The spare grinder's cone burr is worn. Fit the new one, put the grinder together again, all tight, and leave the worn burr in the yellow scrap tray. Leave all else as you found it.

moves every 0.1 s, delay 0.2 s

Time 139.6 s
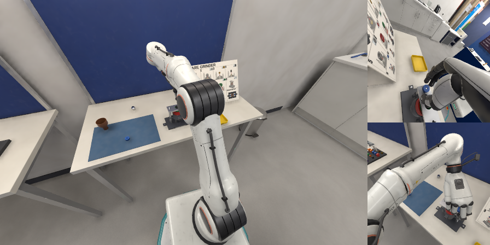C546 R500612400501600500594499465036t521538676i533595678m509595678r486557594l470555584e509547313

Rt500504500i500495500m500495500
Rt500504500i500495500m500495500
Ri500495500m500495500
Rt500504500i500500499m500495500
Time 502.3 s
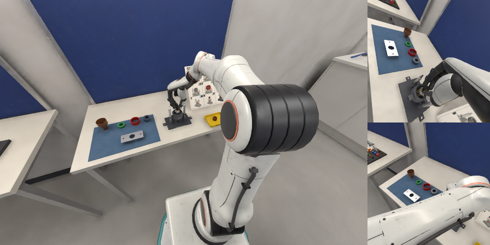C546 R489615396499600499416500555009t521550676i534580678m508580677r486557589l470556580e528533283

R499499500501522500500i498487495r500501496l500501497
R500499500501520499500
R500499499501519499500r499501496l500501497
R500500499501518499500
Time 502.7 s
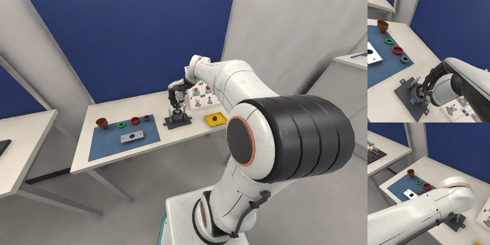C546 R489615396499600499436500577009t520550676i533580678m508580677r486558585l470558576e529532274

R500499499501517500500
R500499500500516500500r500502498l500501498
R499499500500516499500
R499500500500516499500
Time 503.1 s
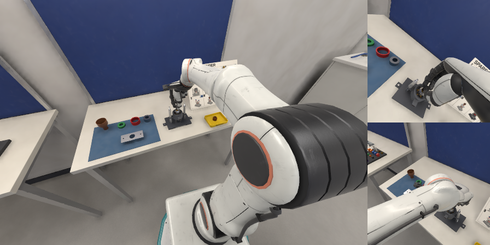C546 R489615396499600500463499593008t520551676i534580678m508581677r486558581l469559573e529532269

R500500500501516499500r499502499
R500500500501517500500
R500500500500518500500
R500500500500519499500
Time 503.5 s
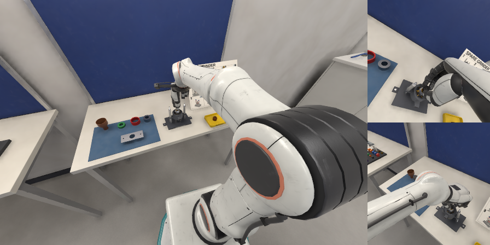C546 R489615396499600500483500599008t520551676i534580677m508580677r486560579l469560572e530532267

R500500500500521499500
R500500500499524499500
R500500500499526499500
R500500500500524499500
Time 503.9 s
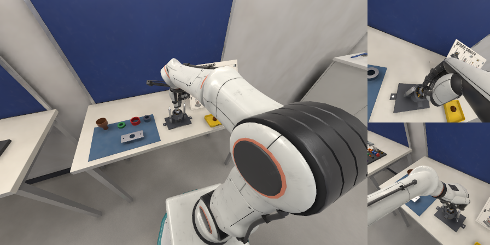C546 R489615396499600501517499599008t520551676i534580677m508581677r485561579l469560572e529532268

R500500500500519499500
R500500500500512499500
Rt506525491
R501500500499501500500
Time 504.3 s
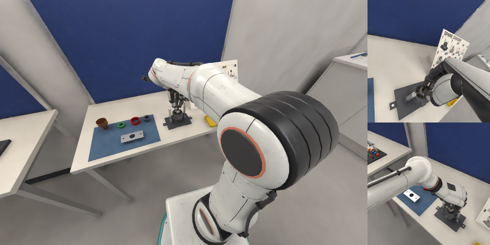C546 R489615396500600501547499588008t520551676i534580677m508581677r485561579l469560572e526532274

hold
hold
Rt502513496i498494498m500495498
Rt499500500i500499500m500499500
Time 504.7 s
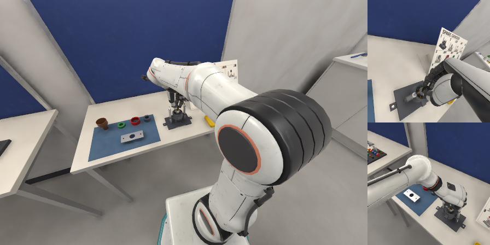C546 R489615396500600501549499587008t521551676i534580678m508581677r485561579l469560572e526532275

Rt500499500i500501500m500501500
Rt500499500i500502500m500502500
Rt500499500i500502500m500503500
Rt500498500i500503500m500503500
Rt501495500i500507500m500506500r500498505l501498505
Rt501495500i499506500l500498504
Rt501498500m501503501r500497509l501497508
Rm501501501r500499506l500499505
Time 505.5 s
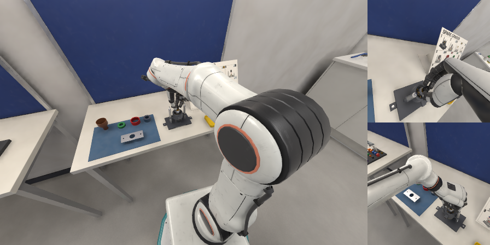C546 R489615396500600501549500587015t520547676i535584678m508584677r485561579l469560572e525532275

R500499500500497500500r500500505l500500504
R500499500500491500500r500500503l501500502
R501498499500485500500r500500503l501500502
R502499499500478500500r500500503l501500502
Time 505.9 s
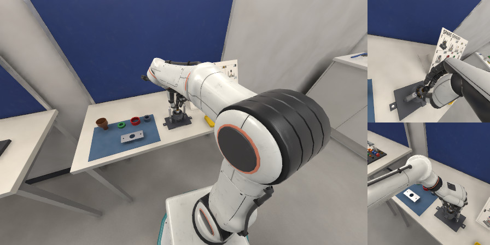C546 R488615397500600501548500588023t521544676i534589678m509589678r485558589l469557581e526532275

R501498499501475500500r500499502l500500502
R501499499501476501500r500499502l500499502
R501498499501477501500
R502498500500479501500l501499501
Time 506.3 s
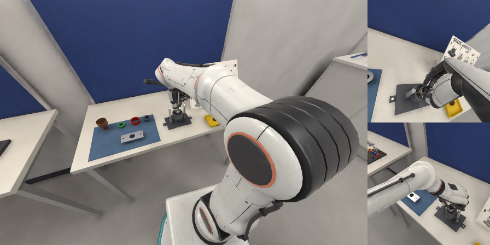C546 R488616396501600500520500598023t521544676i534589678m509589678r486558593l469557583e528532270

R501498500500481501500
R501499500500482501500
R501500500500484501500
R501500499500484501500
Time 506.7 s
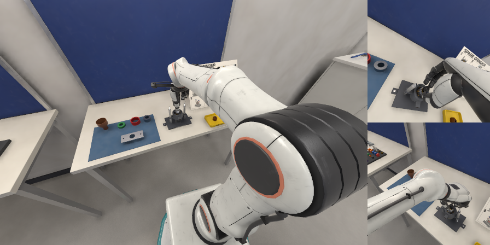C546 R488615396501600500487500599023t521544676i534589678m509589678r486557594l470555585e530532268

R501499499500484501500
R502498499500484501500
R501499500500484501500
R501499500500483501500
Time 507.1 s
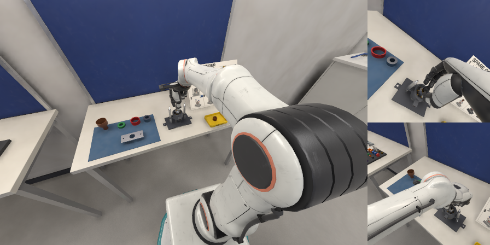C546 R489615396501600500463500593023t521544676i534589678m509589678r486557594l470555585e529532269

R501499500500482501500
R501499500500481501500
R501499500500480501500
R501500499499478501500
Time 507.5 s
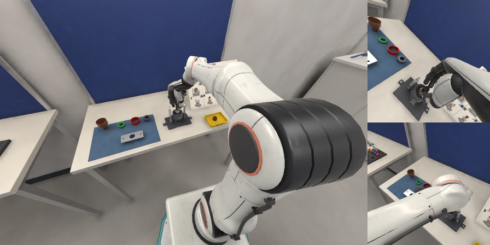C546 R489615396500600500440500580023t521544676i534589678m509589678r486557594l470555585e529532272

R501500499499476501500
R501500500499475501500
R501500500499477500500
R501500500499482500500
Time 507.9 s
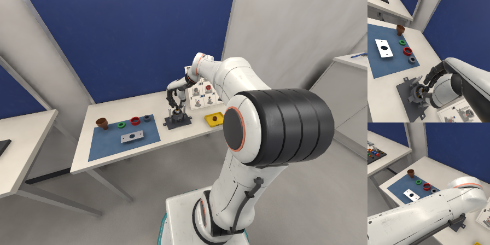C546 R489615396500600501417499556023t521544676i534589678m509589678r486557594l470555585e528533280

R501500499499488500500
hold
hold
hold
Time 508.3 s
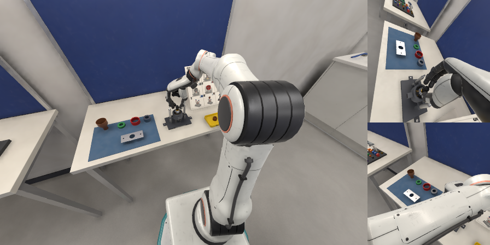C546 R489615396500600501405499531023t521544676i534589678m509589678r486557594l470555585e528534288

Rt500504500i500496500m500495500
hold
Rt500504500i500495500m500495500
Rt500504500i500495500m500495500
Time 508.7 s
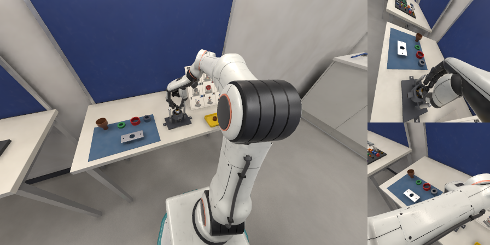C546 R489615396499600500405499530021t521545676i534588678m509588678r486557594l470555585e528535289

Rt500499500i500495500m500495500
Ri500495500m500500499
R501500499500503500500t501506498i499498499m499497498r500500499l500500499
R501500499500508500500t502518495i499495497m499492496r500500496l500501497
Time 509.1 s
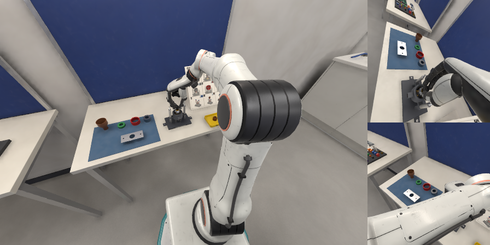C546 R489615396499600500405500530013t521548677i534582678m509582679r486557594l470555585e528535289

R501499499500515500500t503526492i498489496m499487495l501500496
R500498499500522500500t502524492i498488496r500500496l501501496
R500498499501525500500t502525491i497487495m499488494r500500496l501501496
R500498499501525500500r500501496
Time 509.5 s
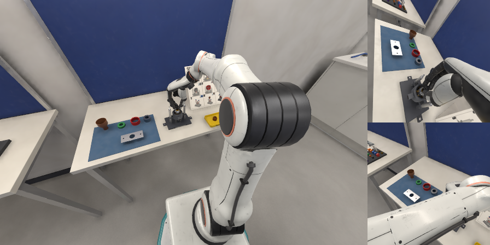C546 R489615396500600499411500546009t521550676i534581678m509581677r486557591l470556581e528534286

R500498500501523500500r500501496l500501497
R500498500501521500500t503525491r500501496l500501497
R500498499501520500500
R500499500501519499500i497489496m500489495r500501496l500501497
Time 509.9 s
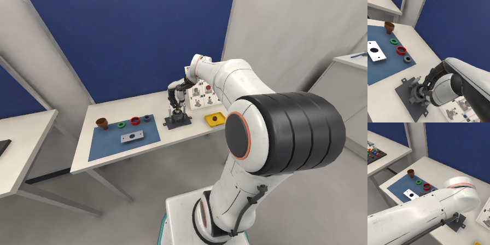C546 R489615396499600499433500575008t521550676i534580677m508580677r486558586l470557577e529532276

R500499500501517499500
R500499500501516499500
R500499500501517500500r500502498l500501498
R500499500501516500500
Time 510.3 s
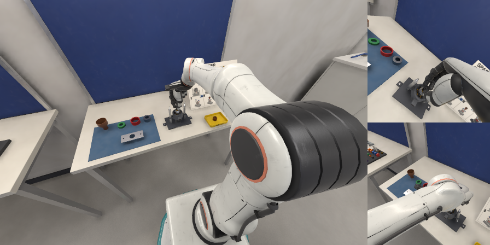C546 R489615396499600500454500589008t521550676i533580677m508580677r486558582l469558574e529532270

R500499500500516499500
R500499500500516499500r499501499
R500499500500517499500
R500499500500518499500
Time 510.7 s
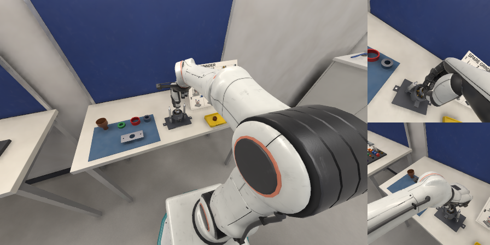C546 R489615396499600500477500597008t521550676i533580677m508580677r486560580l469560572e530532268

R500500500500520499500
R500500500500521499500
R500500500500523499500
R500500500500526499500
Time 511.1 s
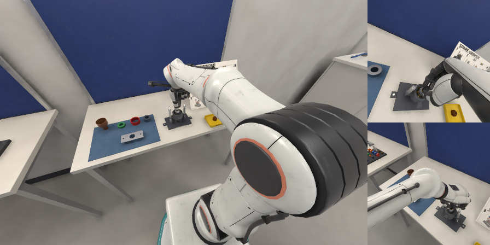C546 R488615396499600501509499600008t521551676i533580677m508580677r485561579l469560572e529532268

R500499500500524499500
R500499500499519499500
R500499500499512500500
R501499500499505500500
